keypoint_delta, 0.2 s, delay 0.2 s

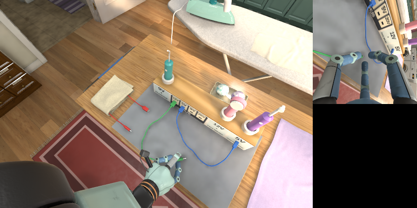R 48 590 72, 53 61 58, 85 -39 -36, 21, tips 0 -18 146, 16 9 145, -16 9 145. Base. Camera 661, -3 89 45, 100 3 0

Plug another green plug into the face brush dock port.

R499503491496501502504497499t500499501i501501501m499500501
